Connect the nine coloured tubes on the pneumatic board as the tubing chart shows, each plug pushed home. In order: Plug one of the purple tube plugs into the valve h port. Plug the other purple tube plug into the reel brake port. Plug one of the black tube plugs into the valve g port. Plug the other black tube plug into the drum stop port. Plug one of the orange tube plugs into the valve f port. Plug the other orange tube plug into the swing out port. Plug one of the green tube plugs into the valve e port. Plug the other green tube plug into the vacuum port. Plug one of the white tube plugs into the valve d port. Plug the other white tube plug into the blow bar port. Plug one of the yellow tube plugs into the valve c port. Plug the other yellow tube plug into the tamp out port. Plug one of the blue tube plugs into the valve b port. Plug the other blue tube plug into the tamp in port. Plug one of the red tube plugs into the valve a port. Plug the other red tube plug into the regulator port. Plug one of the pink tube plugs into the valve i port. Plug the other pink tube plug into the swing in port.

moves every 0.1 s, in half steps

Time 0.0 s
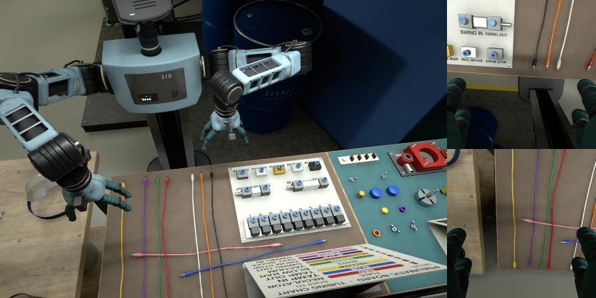C555 R429659315500600500598500520112t519434631i519566631m481566631r481434631e377618370 L508670377500600500402500480112t519566631i519434631m481434631r481566631e563628427

R499500501 L499498501
R500500503
R509502505501496493500
R525504512502490483500e494502500
R545506516503484470500e490500502
R566504523504478455500e483500504
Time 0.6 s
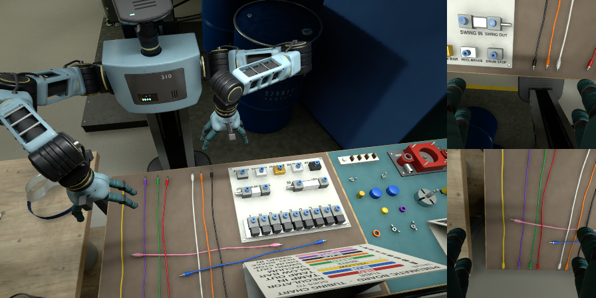C555 R434660316510600502596490525112t519434631i519566631m481566631r481434631e376618370 L507670376500600500402500480112t519566631i519434631m481434631r481566631e563628427

R588498532504474439500e476500505
R605486539504472425500e469502507
R617468544503474411500e464504507
R622446544503482399500e458506510
R619420536504496389500e454506512
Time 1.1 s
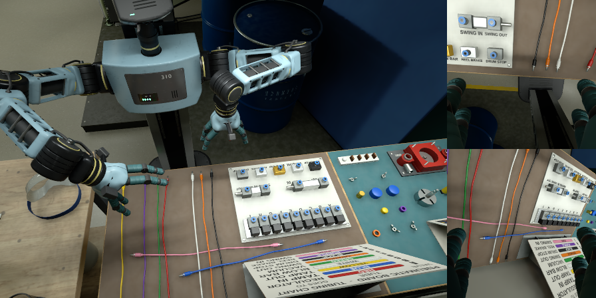C555 R457655324559580510571442540112t519434631i519566631m481566631r481434631e371618372 L508670376500600500402500480112t519566631i519434631m481434631r481566631e563628427

R606400518502512385500e448508515
R583392495501530387500e444512517
R552402469500552397500e443514518
R515430443503572414500e443518518
R474478422510590439500e443518521
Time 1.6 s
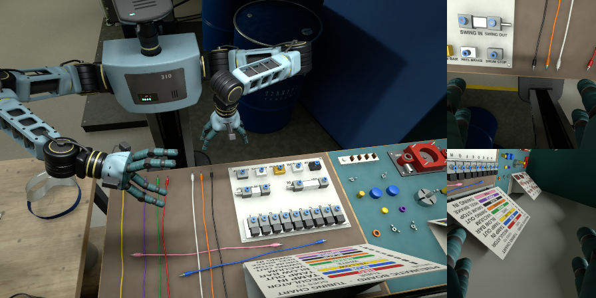C555 R472635320597522487525407527112t519434631i519566631m481566631r481434631e361619376 L508670376500600500402500480112t519566631i519434631m481434631r481566631e563628427

R434540415523602469500
R398598422535608500500e444524522
R363626431548608522500e449526521
R333628442561604537500e454526520
R310616459574594544500e457526520
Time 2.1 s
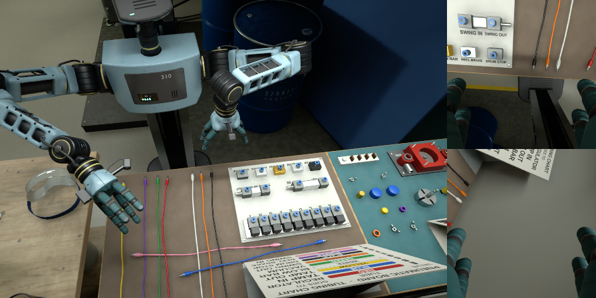C555 R448653302564535432531407481112t519434631i519566631m481566631r481434631e349624380 L507670376500600500402500480112t519566631i519434631m481434631r481566631e563628427

R301598486587582544500e463524520
R312584528598562538500e465526517 L500500503
R338566574606540532500e468524517
R370546612607518522500e472522515
R401522635604498514500
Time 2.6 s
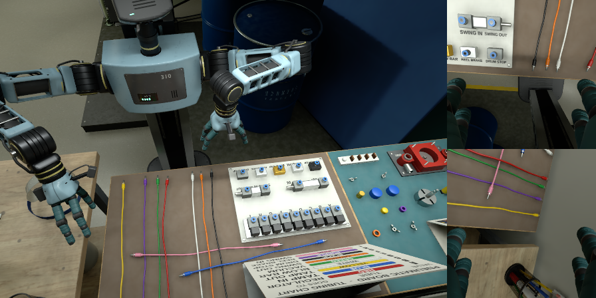C555 R414669311529586457533449420112t519434631i519566631m481566631r481434631e341629384 L507670377500600500402500480112t519566631i519434631m481434631r481566631e563628427

R426500643595482506500
R441480638583472498500
R453468625570466491500
R462462606559466489500
R470464583545470490500
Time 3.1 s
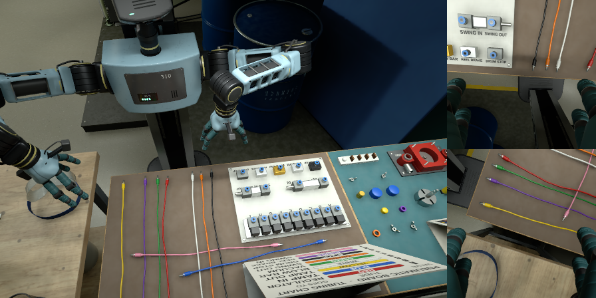C555 R403665337534594510549492413112t519434631i519566631m481566631r481434631e336633388 L507670377500600500402500480112t519566631i519434631m481434631r481566631e563628427

R480470560532478492500
R489480536520486493500
hold
hold
R499498504
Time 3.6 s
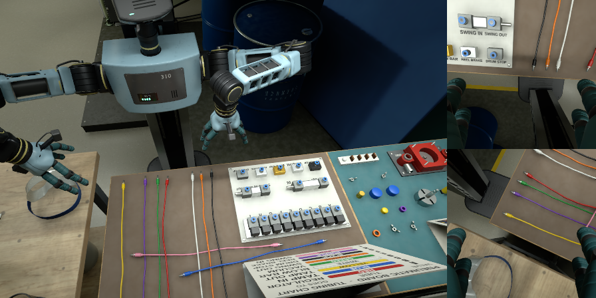C555 R401662343535591523556500417112t519434631i519566631m481566631r481434631e336634388 L507670377500600500402500480112t519566631i519434631m481434631r481566631e563628427

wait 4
R500498503
R502498504
hold
hold
hold
R500498503
B500492498
B500478494
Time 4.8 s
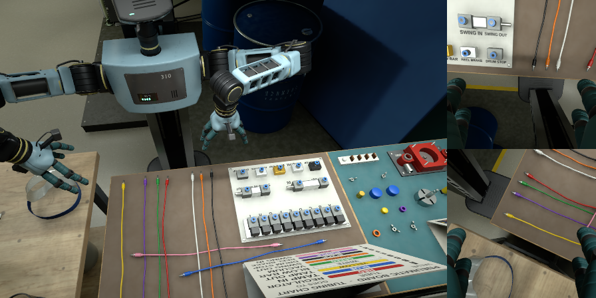C555 R400662344535591524556500417112t519434631i519566631m481566631r481434631e334634388 L507670377500600500402500480112t519566631i519434631m481434631r481566631e562628427

B499463490
B499455487
B499454487
B499462489
B499476493
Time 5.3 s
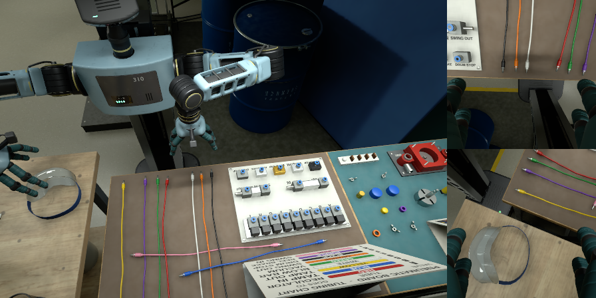C555 R372662341537590522552500415112t519434631i519566631m481566631r481434631e311634389 L481669370501600500401501484112t519566631i519434631m481434631r481566631e540628419

hold
hold
hold
hold
hold
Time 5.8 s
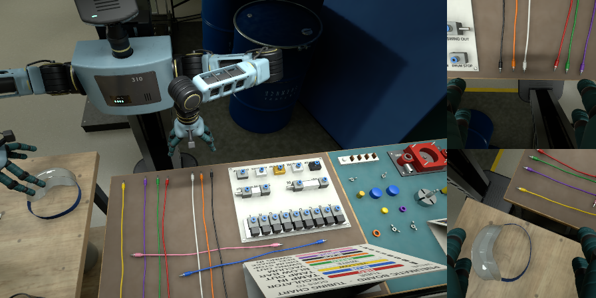C555 R373662342536591522552500414112t519434631i519566631m481566631r481434631e309634390 L481670370500600500401500484112t519566631i519434631m481434631r481566631e538628418

hold
hold
hold
hold
hold
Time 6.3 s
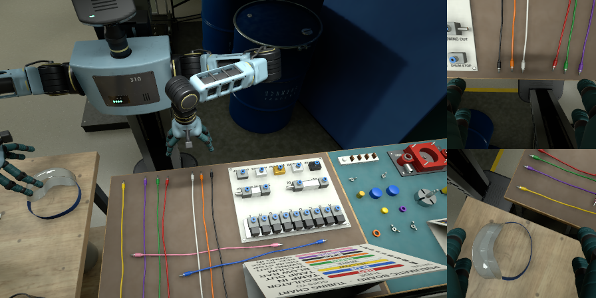C555 R372662342536591522552500414112t519434631i519566631m481566631r481434631e309634390 L480670370500600500401500484112t519566631i519434631m481434631r481566631e538628418

hold
R507500498500498500500t500504500i500495500m500495500r500505500 L487510499503500500500t500495500i500505500m500505500r500495500
R514500494500494500500t500512500i500488500m500488500r500512500 L473522497507502501500t500488500i500512500m500512500r500488500
R521500492500492500500t500512500i500488500m500488500r500512500 L451546491513502501500t500488500i500512500m500512500r500488500
R519500491500492500500t500511500i500489500m500489500r500511500 L431564486517502502500t500489500i500511500m500511500r500489500
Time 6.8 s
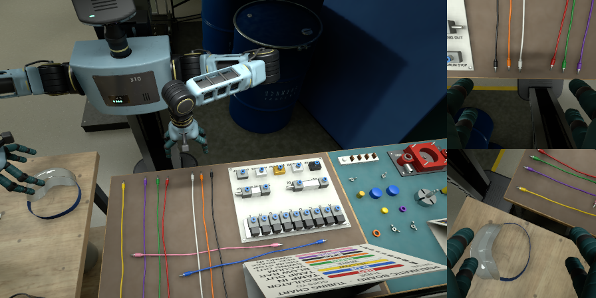C555 R374662341536590523554500416096t519445631i519556631m481556631r481444632e311633388 L477673369500600503401500485095t519555631i519444631m481444631r481556631e536628414

R514500494t500511500i500489500m500489500r500511500 L413580483521504503500t500489500i500511500m500511500r500489500
Rt500511500i500489500m500489500r500511500 L403588482524504503500t500489500i500511500m500511500r500489500
Rt500511500i500489500m500489500r500511500 L397592482526504505500t500489500i500511500m500511500r500489500e421518406
Rt500511500i500489500m500489500r500511500 L396594480526504505500t500489500i500511500m500511500r500489500
Rt500511500i500489500m500489500r500511500 L394588479526504505500t500489500i500511500m500511500r500489500
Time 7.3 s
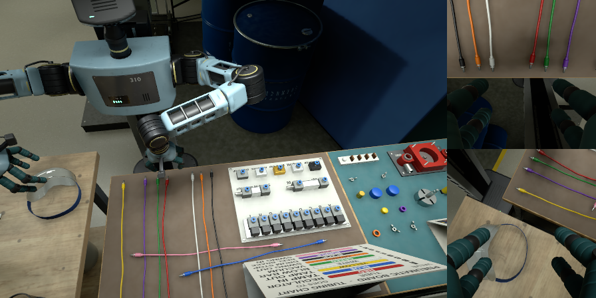C555 R375662340535591524556500417063t519461631i519541632m481541632r481459632e312633387 L458690365499598521401501487063t519538631i519459631m481459631r481541631e522630396

Rt500512500i500489500m500489500r500511500 L394580476529504504500t500488500i500511500m500511500r500489500
Rt500512500i500488500m500488500r500512500 L391562471533504506500t500488500i500512500m500512500r500488500
Rt500513500i500488500m500488500r500512500 L391546468536506506500t500487500i500512500m500512500r500488500
Rt500506499i500487499m500487499r500513499 L404540472533506506500t500494500i500513500m500513500r500487500
Rt500506499i500494499m500494499r500507499 L423544481526504505500t500494499i500506499m500506499r500494499
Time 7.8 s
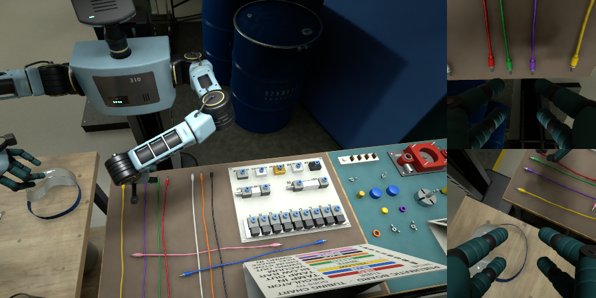C555 R375662340535591524555500417028t519479631i519524632m481524632r481476632e312633387 L437702359498590543400502491028t519521632i519476632m481476632r481524632e499641380

Rt500504500i500494500m500494500r500506500 L452558494517502505500i500506499m500506499r500494499
Rt500503500i500495499m500495499r500505499 L475568504t500496499i500505499m500505499r500495499
Rt500510497i500484495m500484495r500515495 L492562509t500492497i500512496m500512496r500488496
Rt500503499i500495499m500495499r500505499 L499548510t500498500i500504499m500504499r500496499
Rt500498501i500502501m500502501r500498501 L500528508t500494499i500509497m500509497r500491497
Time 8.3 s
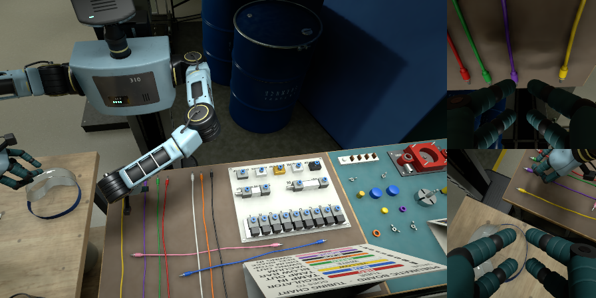C555 R375662340535590524556500417007t519488629i519511629m481511629r481489629e312633387 L430714358496586550400500493010t519513629i519487629m481487629r481513629e491650377

L500514506t500504502i500496502m500496502r500504502
hold
hold
hold
hold
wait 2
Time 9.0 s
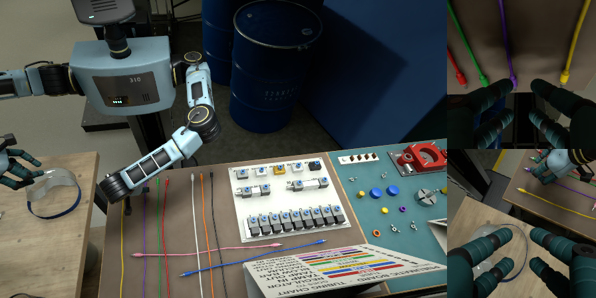C555 R375662340535590524555500417017t519483631i519516631m481516631r481484631e312633387 L430716359496587550400500492017t519517631i519484631m481484631r481517631e492650377

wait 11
L504498504
hold
hold
hold
hold
L509514517500494500500t500495500i500505500m500505500r500495500
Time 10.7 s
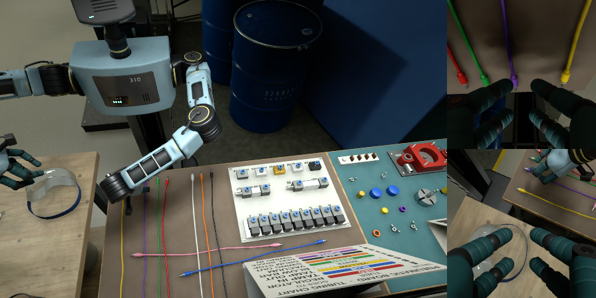C555 R375662340535590524555500417017t519483631i519516631m481516631r481484631e312633387 L430716359496587550400500492017t519517631i519484631m481484631r481516631e492650377

L517530532500488500500e530500506
L520542540500486500500t500495500i500505500m500505500e539504508
L517540540500486500500t500497499i500504499m500504499r500496499e534510507
L511528529t500492496i500512495m500512495r500488495e519510503
Lt500497499i500504499m500504499r500496499
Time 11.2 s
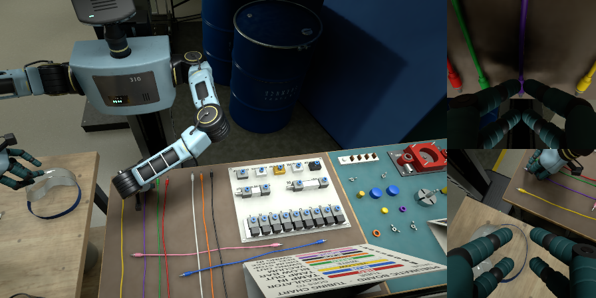C555 R375662340535590524555500417017t519483631i519516631m481516631r481484631e312632387 L433723365492587549401500484000t519508629i519494629m481493629r481507629e498651378

L502506507t500495498i500508497m500508497r500492497
Lt500496499
Lt500503502i500496502m500496502r500503502
Lr500504502
hold
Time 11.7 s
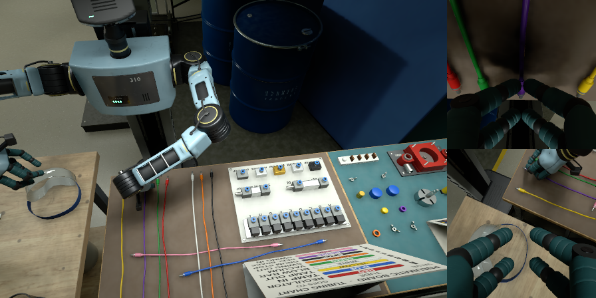C555 R375662340535590524555500417017t519483631i519516631m481516631r481484631e312633387 L433723366492587549401500484002t519510631i519491631m481491631r481509631e498651378

L503502503
hold
L501504501
L501504501
L500504503
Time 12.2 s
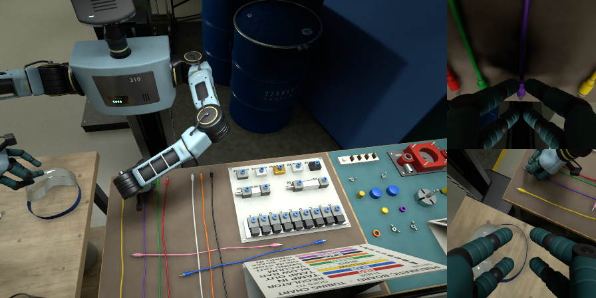C555 R375662340535590524555500417017t519483631i519516631m481516631r481484631e312633387 L433724366492587550401500484004t519510631i519490631m481490631r481510631e498652378

L502504504
L502504504
L501504501
L501504501
L501504501
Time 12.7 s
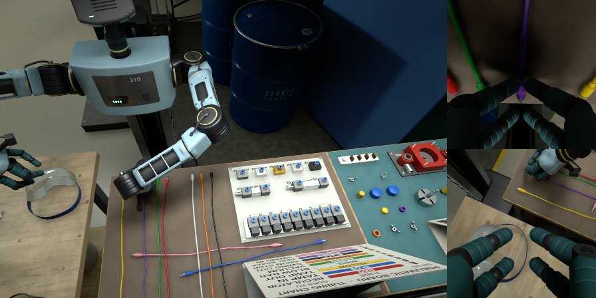C555 R375662340535590524555500417017t519483631i519516631m481516631r481484631e312633387 L433725366492586550401500484004t519510631i519490631m481490631r481510631e498652378

L501506501
hold
L501504501
L502504504
L502504504
